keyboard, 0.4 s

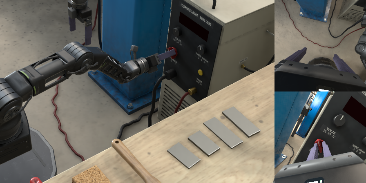R 219 1190 1603, 80 1 60, 43 -71 -56, 19. L -171 1113 1598, 0 100 0, 61 0 -79, 110. Camera 1712, 4 66 75, 100 -6 0

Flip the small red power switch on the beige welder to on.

R> d1 w1 x13
